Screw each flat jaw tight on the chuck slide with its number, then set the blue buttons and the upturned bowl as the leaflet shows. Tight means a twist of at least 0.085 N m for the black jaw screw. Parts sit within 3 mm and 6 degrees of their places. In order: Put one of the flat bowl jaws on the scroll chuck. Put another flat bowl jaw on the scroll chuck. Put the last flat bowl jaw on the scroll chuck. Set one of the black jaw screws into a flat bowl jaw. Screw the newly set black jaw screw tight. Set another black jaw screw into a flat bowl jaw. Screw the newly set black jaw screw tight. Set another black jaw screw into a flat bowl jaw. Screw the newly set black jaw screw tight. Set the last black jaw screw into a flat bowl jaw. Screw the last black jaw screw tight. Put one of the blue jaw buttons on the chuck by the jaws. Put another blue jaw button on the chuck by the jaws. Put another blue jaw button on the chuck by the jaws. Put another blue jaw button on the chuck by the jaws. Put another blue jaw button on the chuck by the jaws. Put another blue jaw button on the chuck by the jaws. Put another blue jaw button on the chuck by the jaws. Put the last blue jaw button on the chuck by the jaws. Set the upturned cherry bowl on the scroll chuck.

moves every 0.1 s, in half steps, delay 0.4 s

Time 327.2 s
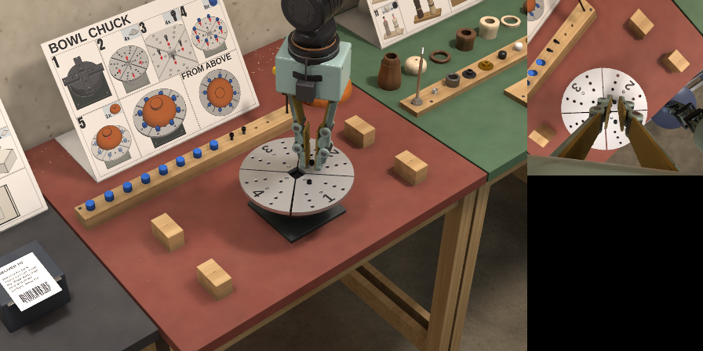C541 R519765574500600500599500485016e567577544

R500500500500420500492
R500500500500450500500
R500500500500486500500
R502500500500530500500
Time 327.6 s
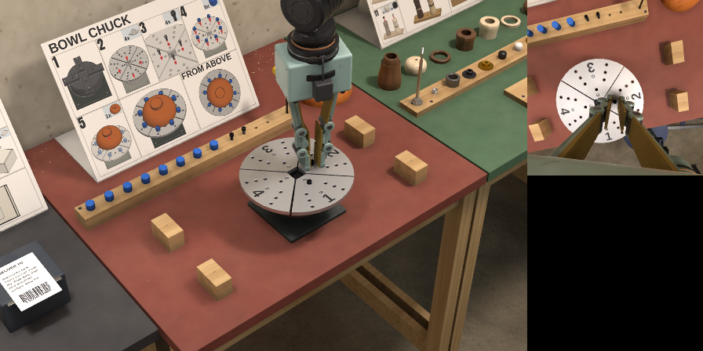C541 R519765574500600500590500544016e567577544

R502500500500566500500
R502500500500582500500
R502500500500586500500
R502500500500586500500
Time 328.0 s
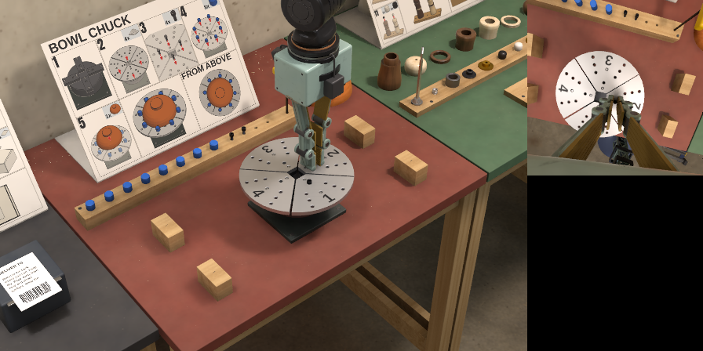C541 R519765574500600500574500567009e567577544

R502500500500584500500
R502500500500584500500
R502500500500584498500
R502500500500586498500
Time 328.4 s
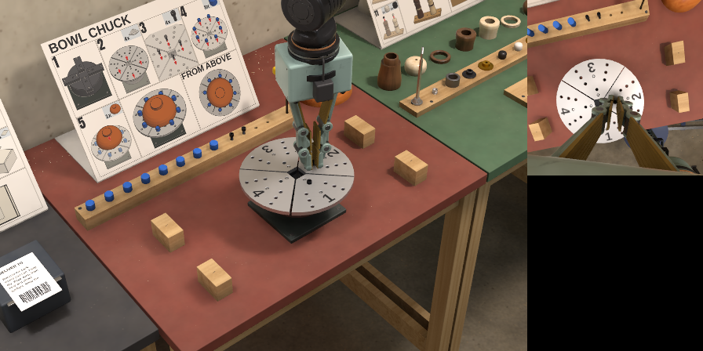C541 R519765574500600501599500515009e567577544

R504500499500586500500
R504500499500584500500
R504500499500584500500
R502500500500584498500
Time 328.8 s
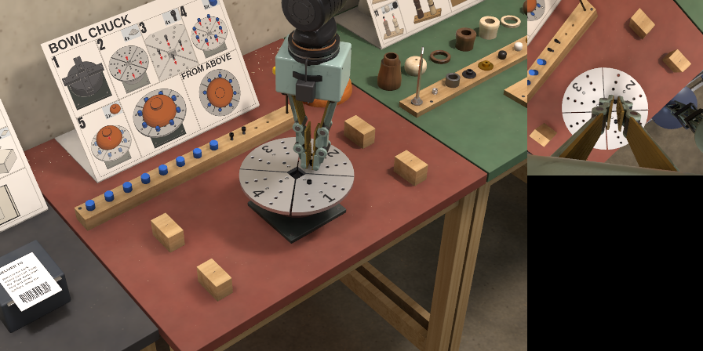C541 R518765574500600501590500456009e566577544

R502500500500586498500
R504500499500586498500
R504500499500584500500
R504498499500584500500
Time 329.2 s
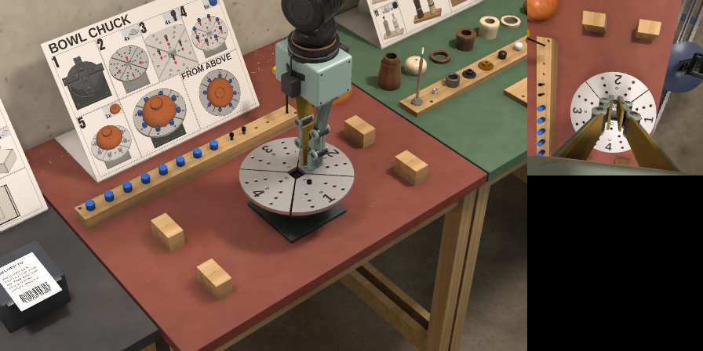C541 R518765574500600501548501412009e566577544

R504498499500584500500
R504498499500584498500
R502498498500584498500
R502498498500584500500
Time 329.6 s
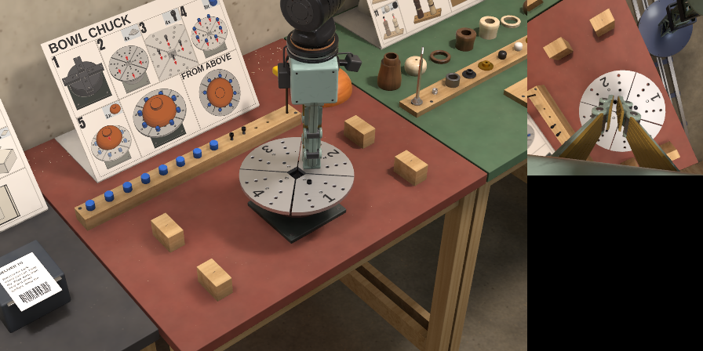C541 R518765574500600501489501401009e566577544

R502498498500584500500
R502498498498584500500
R502498498498586500500
R502500498500586500500
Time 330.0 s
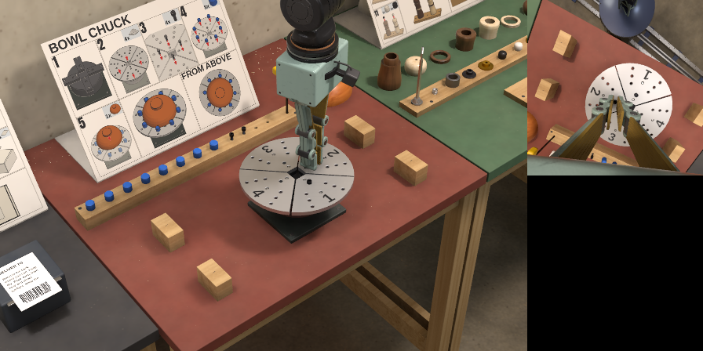C541 R518765575501600500434501425009e566577544

R502500498500584498500
R502500498500584498500
R500500498500584500500
R500498498500586500500
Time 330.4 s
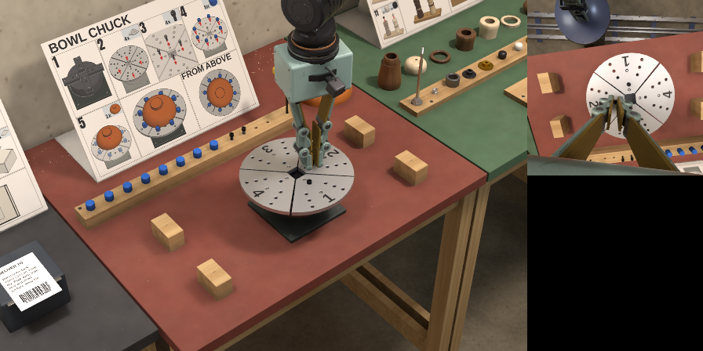C541 R519765575500600500403500477009e567577544

R500498498498584500500
R500498498498584500500
R500498498500584502500
R500498498502584500500
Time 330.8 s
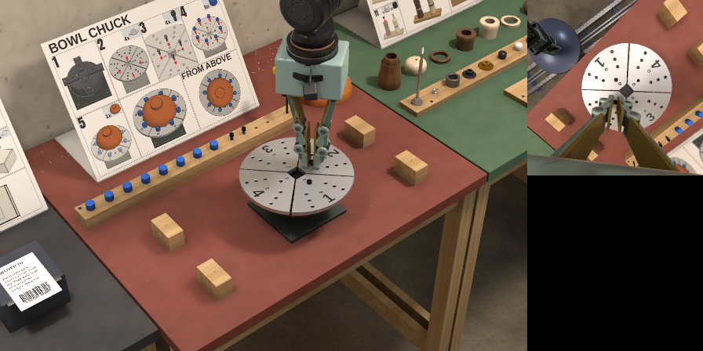C541 R519765575501600500407501537009e566578544

R500498498500584500500
R500498498500584500500
R500498498500584502500
R500498498500584500500
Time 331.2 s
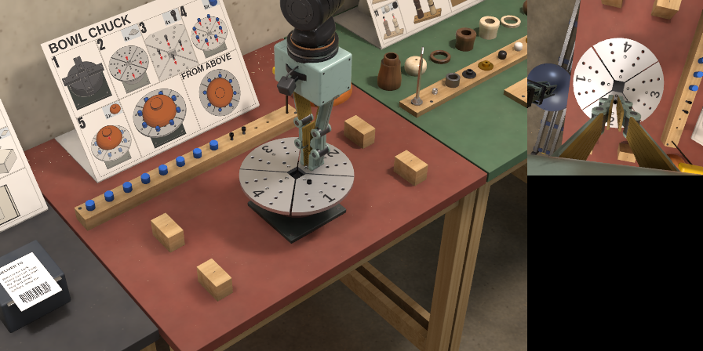C541 R519765574500600500445500584009e566578544

R500498498498578500500
R500498498500548500500
hold
hold
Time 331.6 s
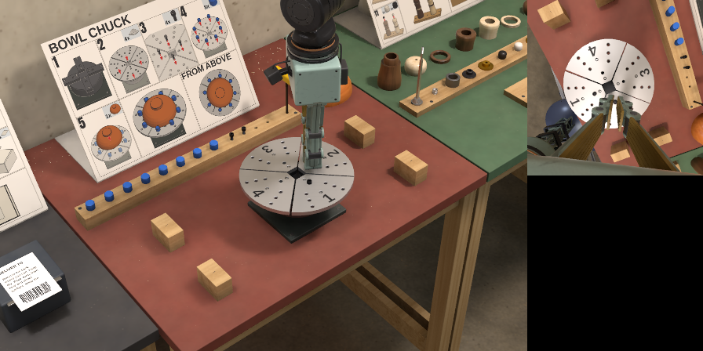C541 R519765574500600500504500600009e566578544

R500500500500500500500
hold
hold
hold
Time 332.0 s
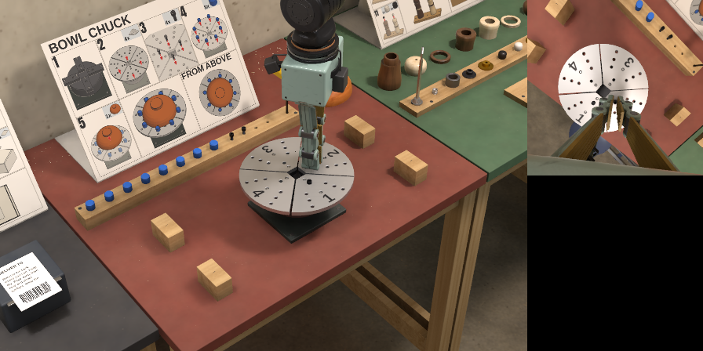C541 R519765574500600501532499595009e566578543

hold
R500500500500500500507
R502498500498498500500
hold
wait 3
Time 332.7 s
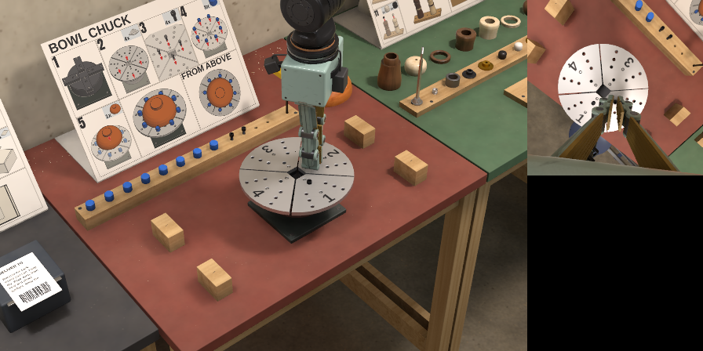C541 R519765574500600500532500595010e566578544

R500500500500484500500
R500500500500452500500
R500500500500428500500
R500500500500418500500
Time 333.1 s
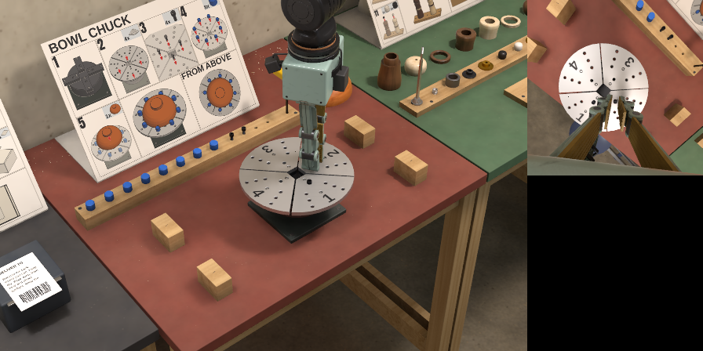C541 R520765574500600500532500595016e567577544

R500500500500416500500
R500500500500416500500
R500500500500416500500
R500500500500416500500
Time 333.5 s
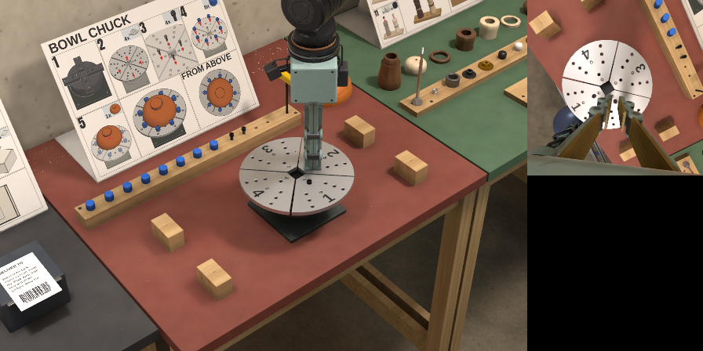C541 R520765574500600500487500599016e567577544

R500500500498416500500
R500500500498416500500
R500500500500416500500
R500500500500418500500
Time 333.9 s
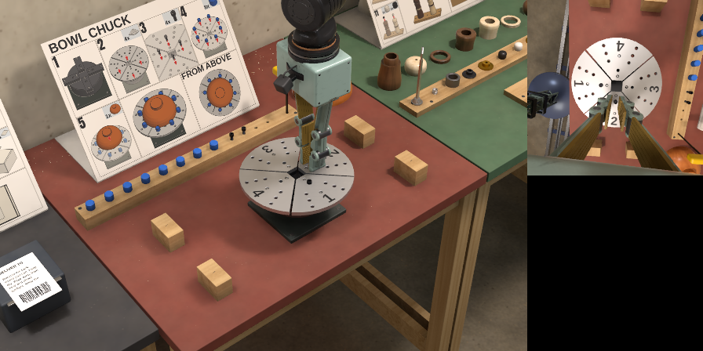C541 R520765574500600500432500573016e567577544

R500500500500418500500
R500500500500416500500
R500500500500416500500
R500500500500416500500
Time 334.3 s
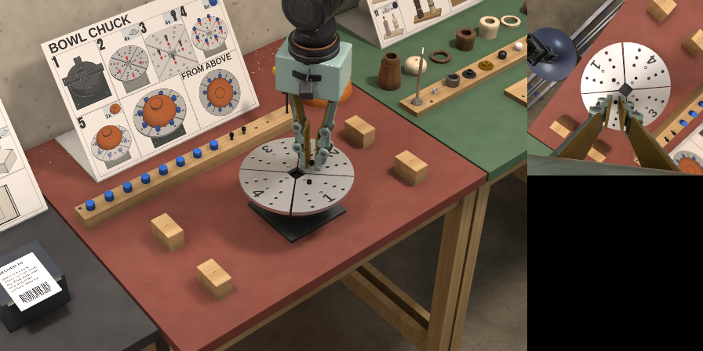C541 R519765574500600499402501520016e567577544

R500500500500416500500
R500498500500416500500
R500498500500418500500
R500500500500418500500
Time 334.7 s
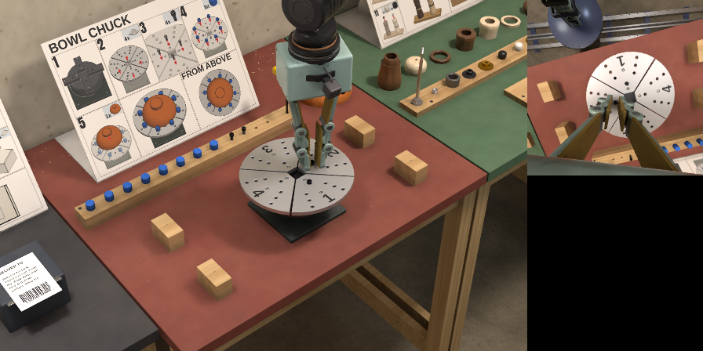C541 R519765575501600500409500459016e567577544

R500500500500416500500
R500502500500416500500
R500500500500416500500
R500500500500418500500
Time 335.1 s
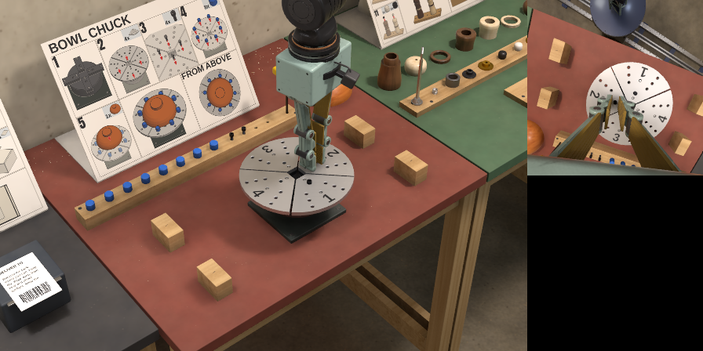C541 R519765574501600500449500414016e567577544

R500500500500416500500
R500500500500416500500
R500500500500416500500
R500500500500416500500
